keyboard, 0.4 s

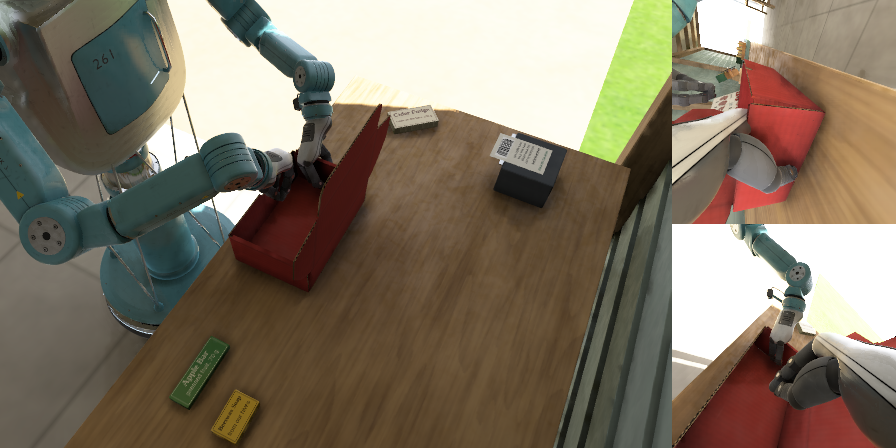R -114 767 616, 0 100 1, 53 0 85, 0, tips 13 47 122, 21 46 124, 5 50 125. L -17 888 748, 47 83 -29, 47 4 88, 5, tips 13 -38 123, 21 -57 124, 4 -59 124. Base. Camera 1689, 0 81 58, 100 0 0

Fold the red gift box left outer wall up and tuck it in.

L> a1 f2 x5
